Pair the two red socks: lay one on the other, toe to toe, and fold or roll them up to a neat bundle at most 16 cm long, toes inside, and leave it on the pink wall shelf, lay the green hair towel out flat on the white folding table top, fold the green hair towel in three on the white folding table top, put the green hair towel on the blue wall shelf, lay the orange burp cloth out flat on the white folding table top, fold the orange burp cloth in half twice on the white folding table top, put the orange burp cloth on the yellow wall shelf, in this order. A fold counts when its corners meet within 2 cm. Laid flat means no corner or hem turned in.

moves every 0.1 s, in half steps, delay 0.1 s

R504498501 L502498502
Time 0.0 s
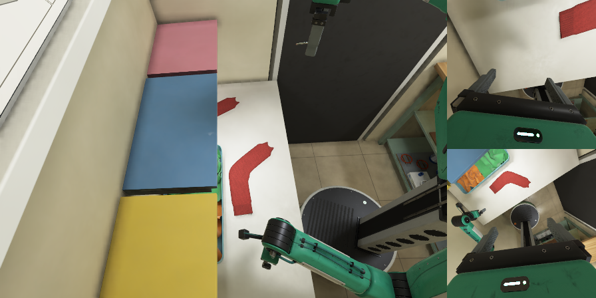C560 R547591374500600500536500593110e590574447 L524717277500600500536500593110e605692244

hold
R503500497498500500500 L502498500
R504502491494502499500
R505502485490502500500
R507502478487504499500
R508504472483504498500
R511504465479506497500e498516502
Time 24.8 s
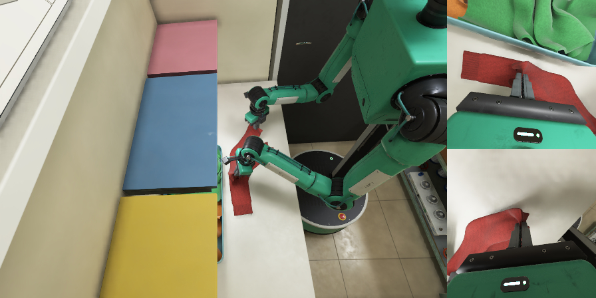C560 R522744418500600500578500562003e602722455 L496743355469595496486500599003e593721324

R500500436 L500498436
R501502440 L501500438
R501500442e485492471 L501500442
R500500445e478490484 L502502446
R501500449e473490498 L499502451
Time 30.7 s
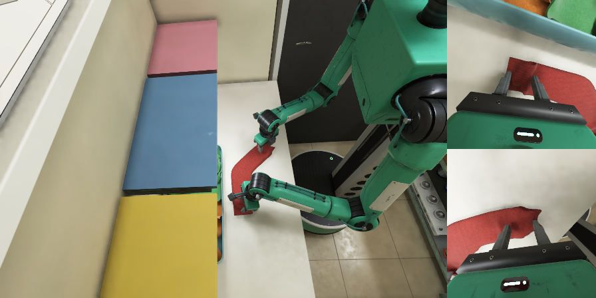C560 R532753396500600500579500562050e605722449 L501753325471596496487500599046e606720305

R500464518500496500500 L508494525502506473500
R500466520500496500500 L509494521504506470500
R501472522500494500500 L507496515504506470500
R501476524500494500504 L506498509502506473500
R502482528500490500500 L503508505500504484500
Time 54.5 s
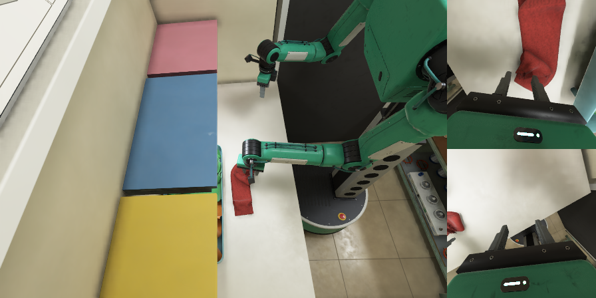C560 R533712448500600499539501592060e609692490 L513748360501600503402500522045e605696351

L504530501496496501504
L502526500
L502520500500500500490
L500510500
L498504500500500500487
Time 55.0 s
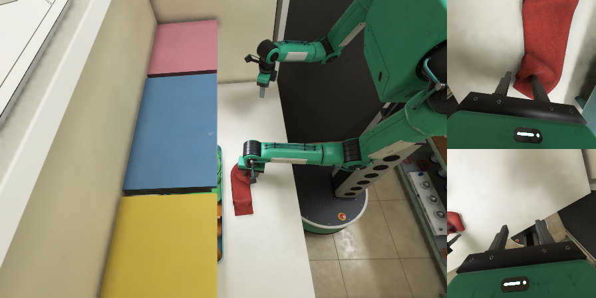C560 R533712448500600499539501592060e609692490 L513755361500600500402500519039e606696352

L492498502
L490498502500500500490e484498493
L488498503500500500490
L486498501500500500494
L482498502
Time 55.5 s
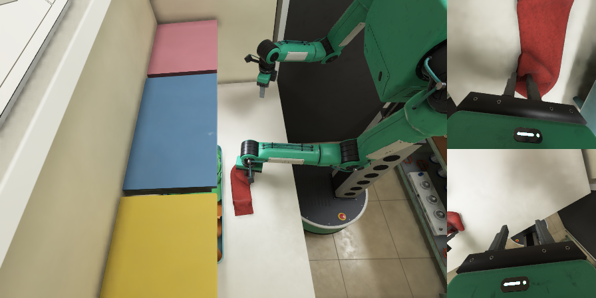C560 R533712448500600499539501592060e609692490 L510755361500600500402500519016e603695351

L484500503500500502493
L484500503
L486498503500500500497
L488498503
L490498502500500500514
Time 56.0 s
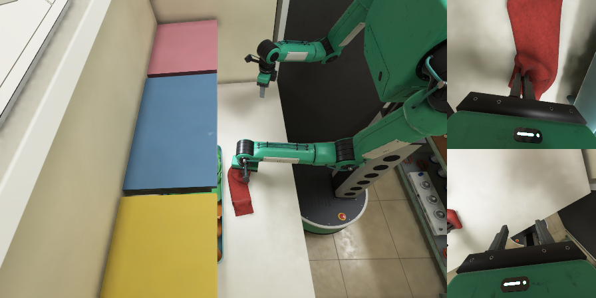C560 R533712448500600499539501592060e609692490 L506755362500600500402500519005e599694352

hold
L498496498502500502525
L502494500
L502490498500500500529
L501486496500496500500
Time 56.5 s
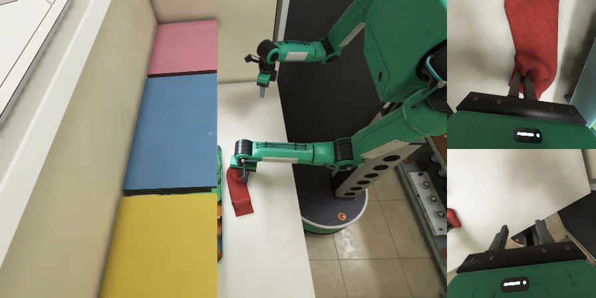C560 R533712448500600499539501592060e609692490 L505754362500600501402500518020e598694352

L500478492500492500509
L503470487500492500500
L502462481500492500504
L500454473500490500500
L500450471500490500500
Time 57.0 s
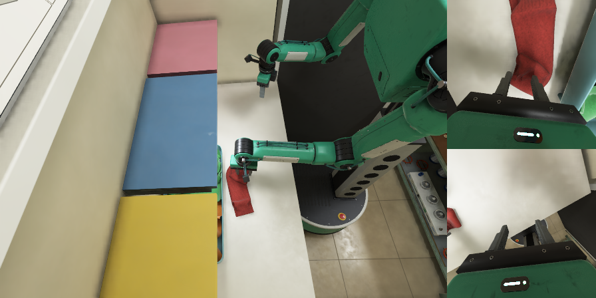C560 R533712448500600499539501592060e609692490 L505747359500600500401500512044e598694352

L500466480
hold
hold
hold
L502498481500512500500
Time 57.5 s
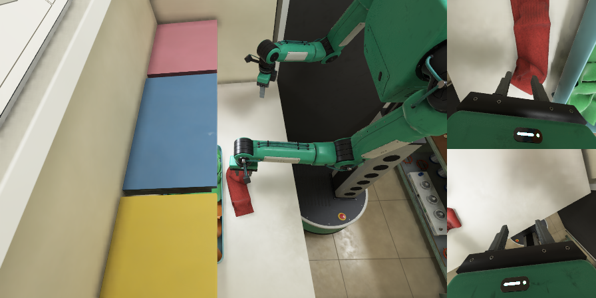C560 R533712448500600499539501592060e609692490 L504742356500600500400500509044e597694352

L502498465500524502503
L500500453500530502500
L500502455500532502494
L499502457500532502500
L499502459500532502500
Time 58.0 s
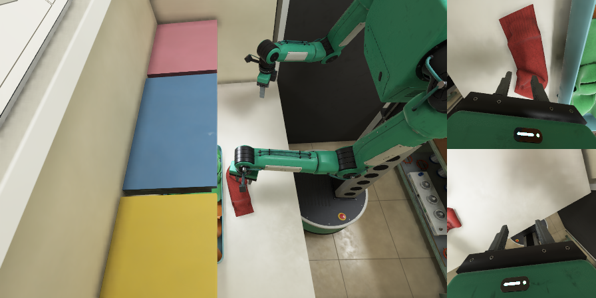C560 R533712448500600499539501592060e609692490 L504742347499600500405499531041e598695344

L500502461500532502500
L502502463500530502500
L502504465502530502500
L502504465502530502497e497498451
L501506467500532502507
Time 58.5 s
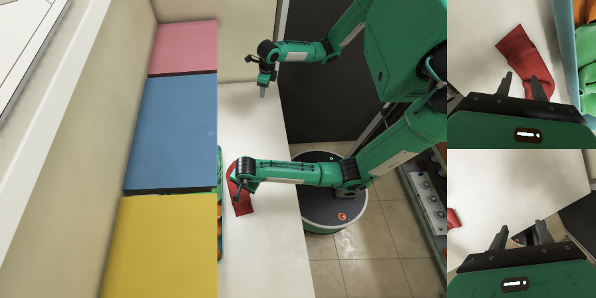C560 R533712448500600499539501592060e609692490 L504743337498600502417497556039e598696333

L501506467500532502500
L501506469502532502500
L501508469502530502500
L503510469502530502500
L503514469502532502503
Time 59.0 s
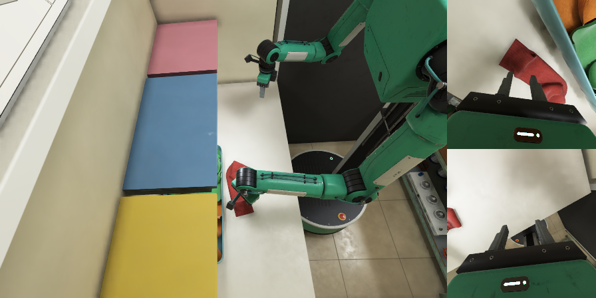C560 R533712448500600499539501592060e609692490 L504745329497600504436495577038e599695321

L502516471502532502500
L502516473502532502495
L501518475502532502500
L502518479502532502500
L503520485502530502500
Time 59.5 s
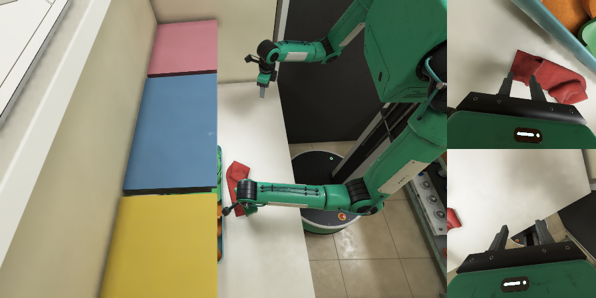C560 R533712448500600499539501592060e609692490 L504750322498600507461493592036e599693312

L502520489502528502500
L501520496502520502500
L502518500
L502518502
L502518502
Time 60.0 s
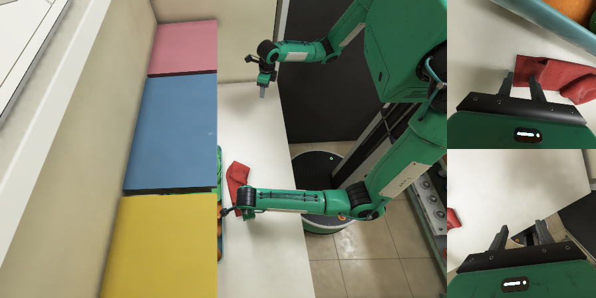C560 R533712448500600499539501592060e609692490 L504756320498600509478491597036e598692308

L502516500
L502512500
hold
L500504502
hold
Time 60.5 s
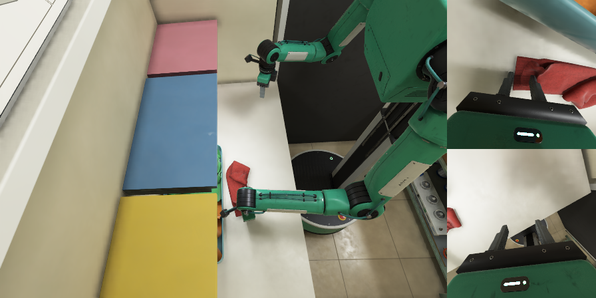C560 R533712448500600499539501592060e609692490 L504759320498600509478491597036e598692308

hold
L501504504500500500495
L499504506500500500490
L500502508
L502502508500500500496
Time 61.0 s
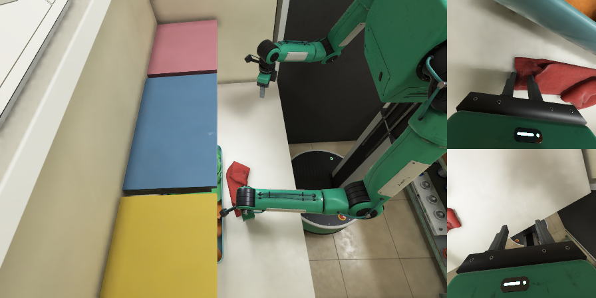C560 R533712448500600499539501592060e609692489 L504759321498600509478491597026e597692309

L504502507
L504502507500500500496
L504504507
L504504507500500500496
L502504508
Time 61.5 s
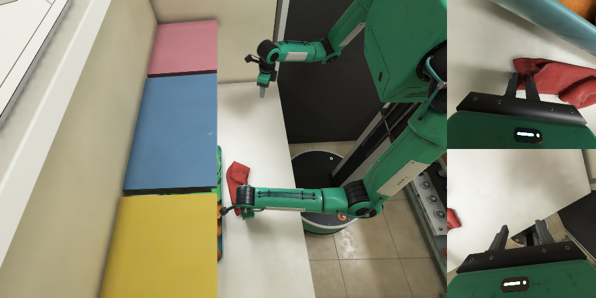C560 R533712448500600499539501592060e609692489 L504759322498600509478491597014e597692309

L501504506500500500496
L503504505
L503504503500500500497
L503504505
L503504503500500500493
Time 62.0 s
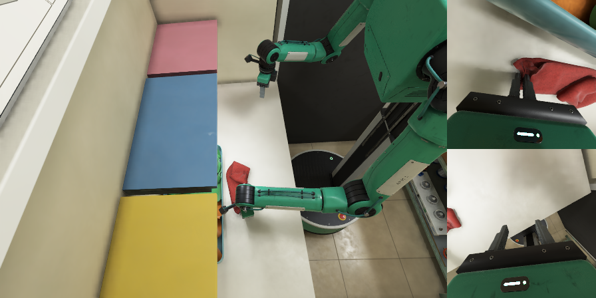C560 R533712448500600499539501592060e609692489 L503759323498600509478491597007e597692310

hold
hold
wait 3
L505494503494502499500
L505482505490504500500
L501474506485504499500
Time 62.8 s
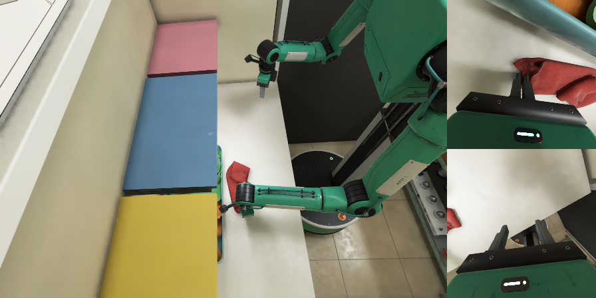C560 R533712448500600499539501592060e609692490 L504758324498600507479493597004e597692310

L502470508484506500500
L501466512484508500500
L500464516482508500500
L497464521480508500500
L496466528480508500500
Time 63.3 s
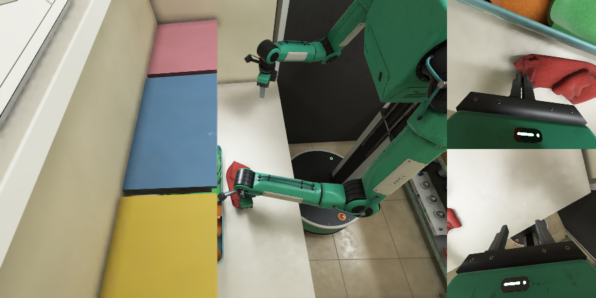C560 R533712448500600499539501592060e609692490 L503750327498600492484508598004e596692310

L497466533478510501500
L497466540478510501500
L495470544476510501500
L494474548475510499500
L495480552475510499500
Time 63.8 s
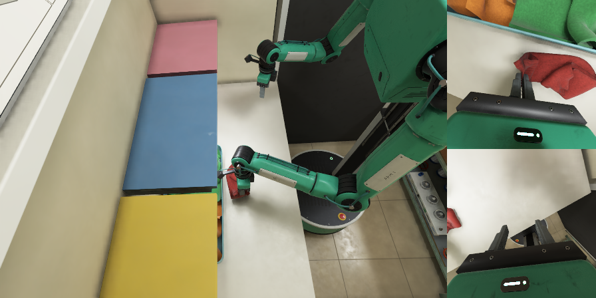C560 R533712448500600499539501592060e609692490 L502742336496596472493528596004e591691315

L494484557475510499500
L501490559476512501500
L507494558476512501500
L510500555476510501500
L512504553475510499500
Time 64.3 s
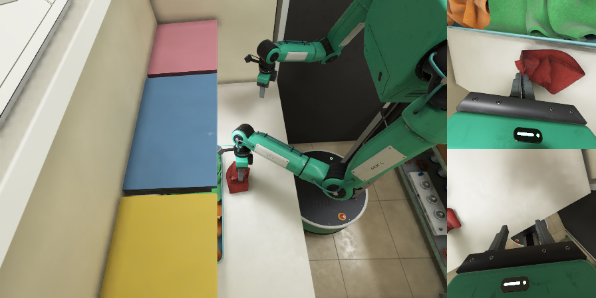C560 R533712448500600499539501592060e609692490 L501739351492588452502548588004e584691325

L510508547478510501500
L509512541478510501500
L510516535480510500500
L508516529480510500500
L506518525480508500500
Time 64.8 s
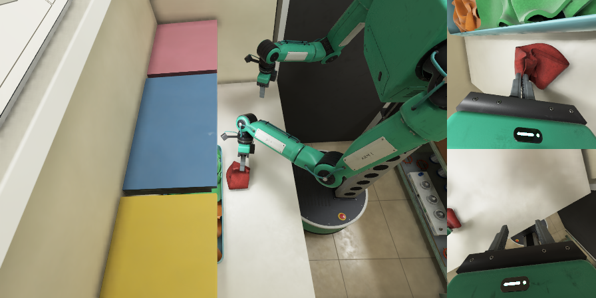C560 R533712448500600499539501592060e609692490 L503743362487576436509565576004e580690335

L504520520482508500500
L505518515484508500500
L504516507484508502500
L503514503486506501500
L502512500488506501500
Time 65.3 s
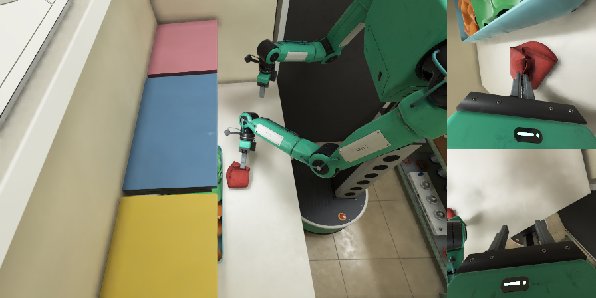C560 R533712448500600499539501592060e609692490 L504748366482565426514576563004e577688343

L502508500
hold
L502498500
hold
L504498499
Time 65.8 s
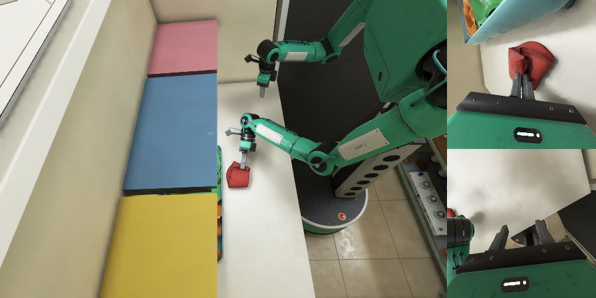C560 R533712448500600499539501592060e609692490 L504749367481562424515579560004e577688345

L505502505
L507504511
L507504511
L506502507500500500514
L504498501500500500507
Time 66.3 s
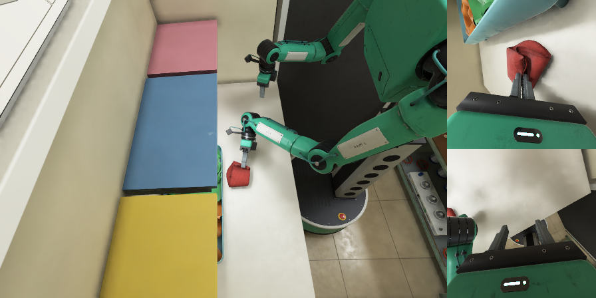C560 R533712449500600499539502592060e609692490 L504750369481562424515579560004e577688347

L503494497500500500516
L503492495
L501490496500500500513
L503490503
L505492513
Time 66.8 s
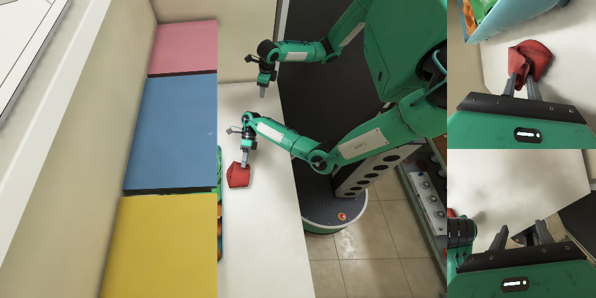C560 R533712448500600499539501592060e609692490 L505749368481562424515579560024e577688346

L508492527
L507492533
L509490531
L511490522502498500509
L513488513512498499500
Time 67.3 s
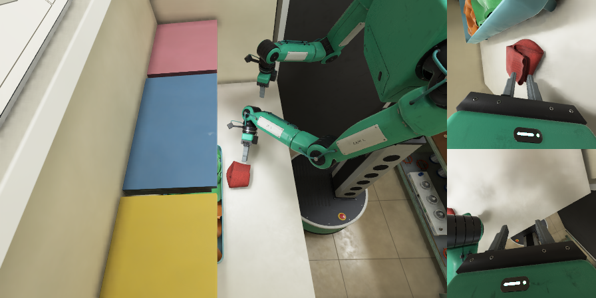C560 R533712449500600498539502592060e609692490 L506747375481562424515579560024e577687351

L513486505522496499510e510510473
L514484499529494500500
L512480499529494500507
L515478501531496499500
L516474500529494500506
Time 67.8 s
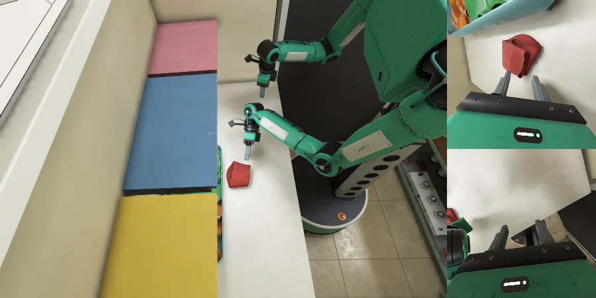C560 R533712448500600499539501592060e609692490 L509743377484576438512564576047e581690345

L518470500529494500500
L518466498528494498507
L520466498528494498500
L518466498527496500500
L512478499516498500500
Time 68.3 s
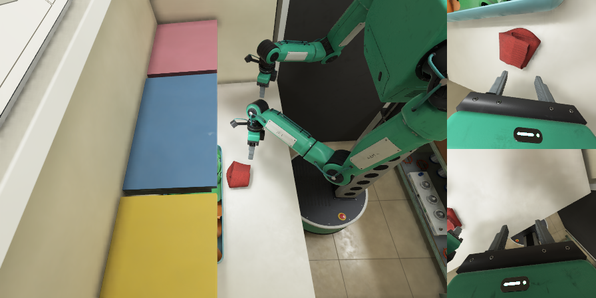C560 R533712448500600498539502592060e609692490 L514735377487590459509542590060e589693338

L506490499
hold
hold
L486506483510502506503
L470512466517506511506
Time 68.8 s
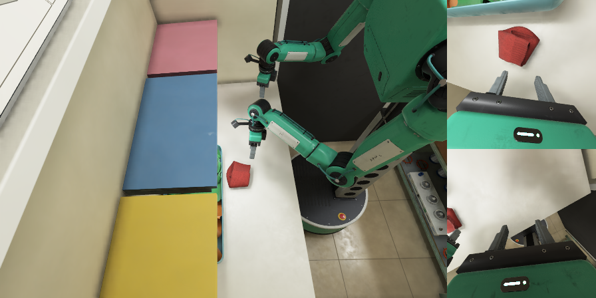C560 R533712449500600499539501592060e609692490 L514733377487592464508537592060e591694337

L465516454519508512500
L467516460520508514503
L469518464520508514500
L472520467520508514500
L477522472520508514500
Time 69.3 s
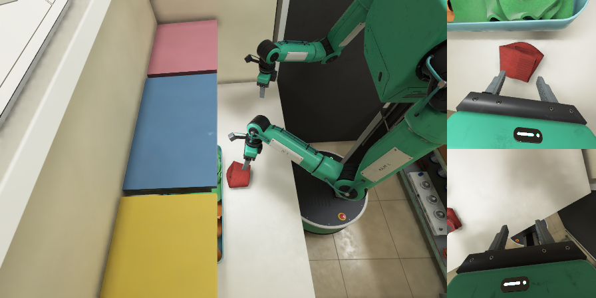C560 R533712448500600499539501592060e609692489 L505738367474595481511522597069e595694325

L481522478520508514505
L484520483520508514500
L489522486519508512500
L492526490514506509500
L494530493510504506500
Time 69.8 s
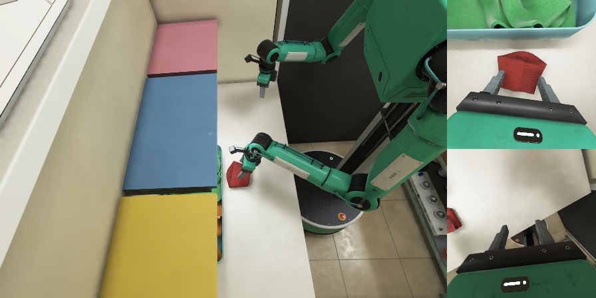C560 R533712448500600499539501592060e609692490 L501744363463593499516507598074e601694316

L497532495507502503500
L497534497507502503500
L497530497507502503500
L500526498507502503500
L500520498
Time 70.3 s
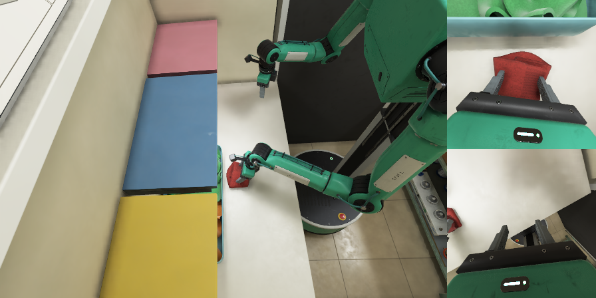C560 R533712448500600499539501592060e609692490 L499753361460592506518501598074e603694314

L502516500
L502510502
L502508502
L502508500
L502506500
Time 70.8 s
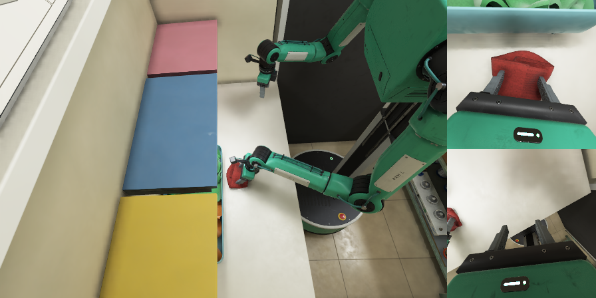C560 R533712448500600499539501592060e609692489 L499756361460591507518500598074e603694314

hold
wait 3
L502506500500500500493
hold
L502506500500500500494
hold
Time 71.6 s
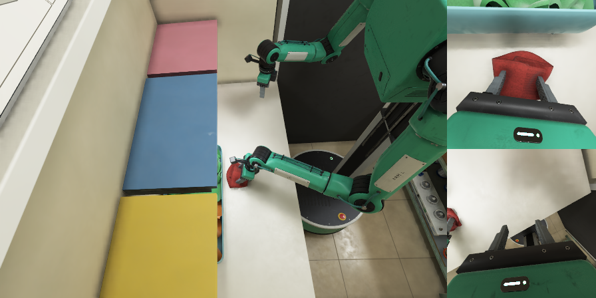C560 R533712448500600499539501592060e609692489 L499756362459591508519500598067e603694314

L502504498500500498493
L500504498
hold
hold
L502504500500500500495
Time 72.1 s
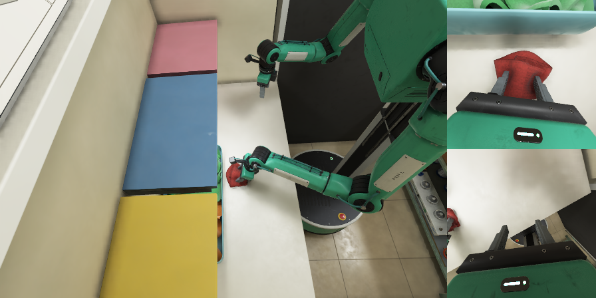C560 R533712448500600499539501592060e609692489 L499756362460591508519500598055e603694314

hold
hold
L502504498
L502504498498500500493
hold
hold
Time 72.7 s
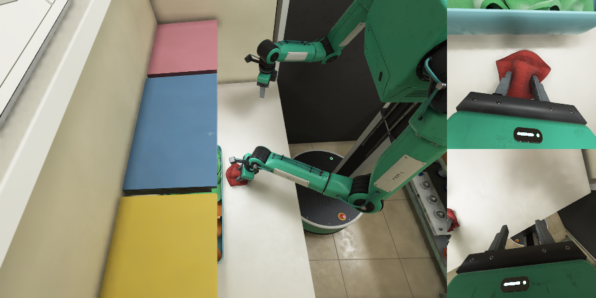C560 R533712448500600499539501592060e609692489 L499756361460591508519500598044e603694314

hold
L502506498500500498494
hold
hold
hold
L502504498500500500493
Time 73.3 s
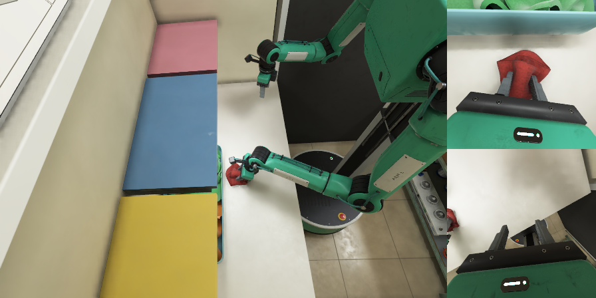C560 R533712448500600499539501592060e609692489 L498756362460591508519500598039e602694314

hold
hold
hold
L502504500498500500493
hold
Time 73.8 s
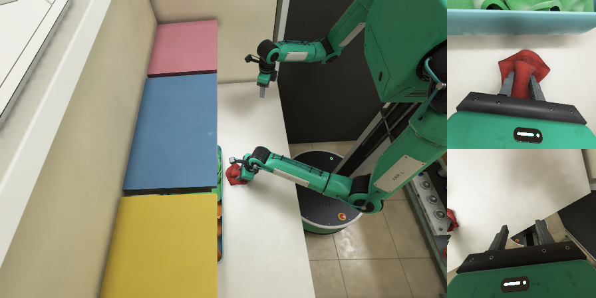C560 R533712448500600499539501592060e609692489 L498756361460591508519499598027e603694314

L502504500498500500493
hold
L502504500500500498490
L502504500500500498490
L502504500500500500491
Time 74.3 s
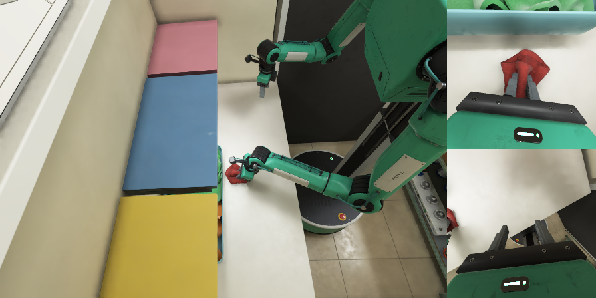C560 R533712448500600499539501592060e609692489 L498756361460591508519500598018e602694314

L502502500
hold
hold
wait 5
L508486500
L515468503e504498489
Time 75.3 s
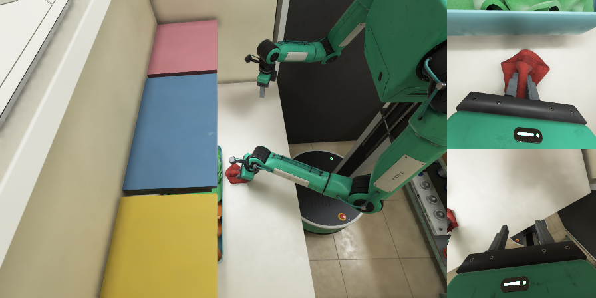C560 R533712448500600499539501592060e609692489 L499755361460591508519500598017e603694314

L517456504
L518450506
L520446508
L521442510
L519438510500502500500
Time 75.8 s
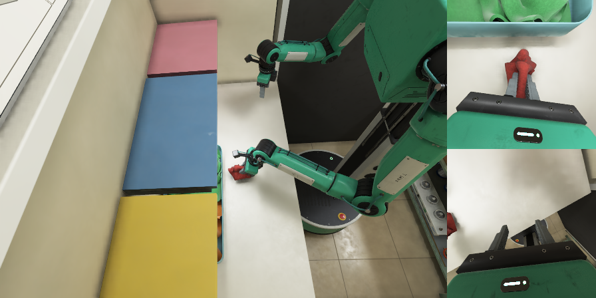C560 R533712448500600499539501592060e609692489 L503744363460591508519500598017e605694312

L517432513
L518426516500504502500
L521420522
L522416526500504502500
L523412530
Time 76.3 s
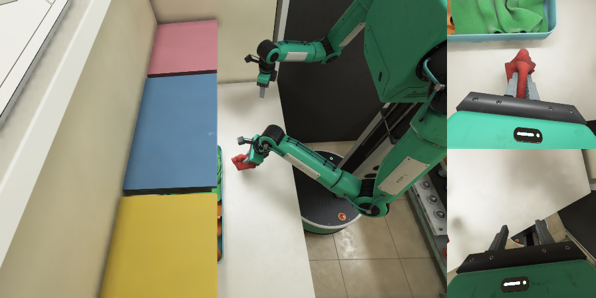C560 R533712448500600499539501592060e609692490 L508725367459591509521500598017e606694311

L521410530500504502500
L521408532
L518408533500504500500
L514410536500504500500
L510412537500504502500
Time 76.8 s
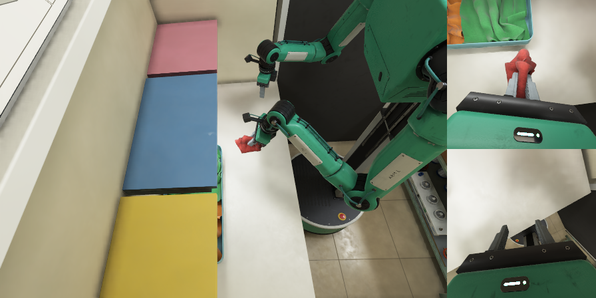C560 R533712448500600499539501592060e609692489 L512702375458590510524500597017e600694316

L506414538500504502500
L503414540500504502500
L499416543500506502500
L499424541500506502500
L498432537500506500500e439478540
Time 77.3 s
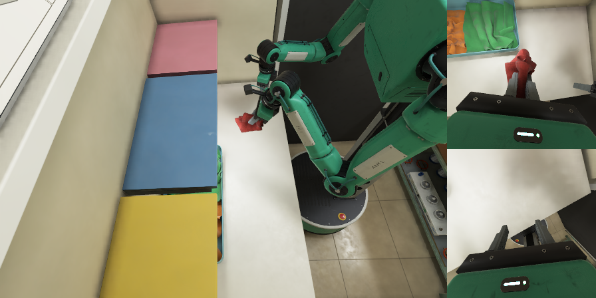C560 R533712448500600499539501592060e609692489 L513680386457589512527500596017e587692328

L496432538500506502500e397450480
L494424544500506502500e345406430
L492418545500506500500e331376429
L489416552502508500500e357378473
L489416560502508500500e389392508
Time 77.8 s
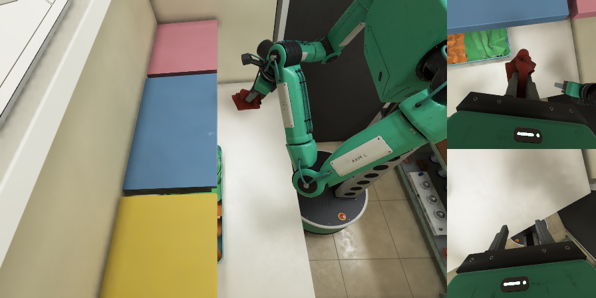C560 R533712448500600499539501592060e609692490 L511661397456589514531501595017e557675322

L488422566502508500500e413402525
L486432567502508502500e428406526
L485452561502508502500e441414519
L482468559502508502500e451420517
L478484558502506500500e460424515
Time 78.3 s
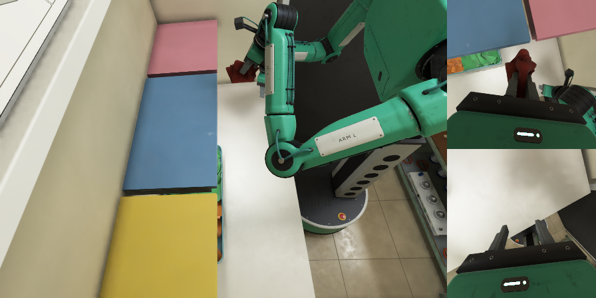C560 R533712449500600499539501592060e609692490 L506645414457588517537500593017e534649327

L476494557500506498500e467428516
L469498556500506498500e475446526
L464500557500506498500
L456500559500506498500
L449498558500506498500
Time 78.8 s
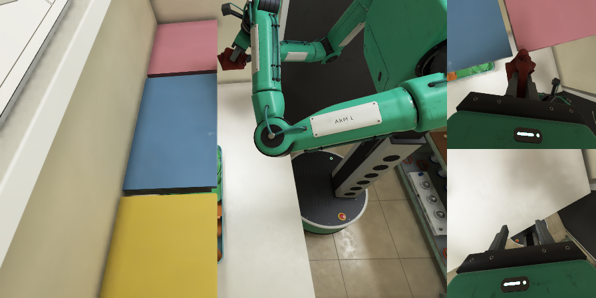C560 R533712448500600499539501592060e609692490 L498644429459590518541500591017e526634334

L443498558
L439500557502506500500
L433500558500506500500
L429500557500506500500
L425500558500506500500
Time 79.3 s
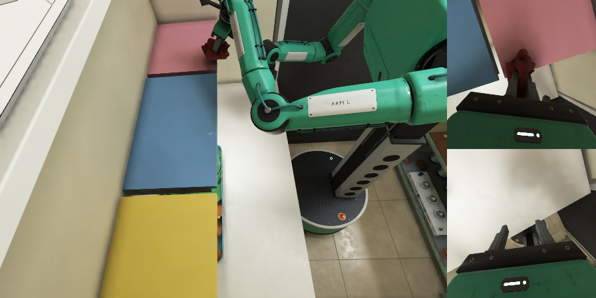C560 R533712448500600499539501592060e609692490 L481644444462591518544500590017e525627348

L421502559500506498500
L417504558
L416506556500504500500
L443504537
L478500513502504502500
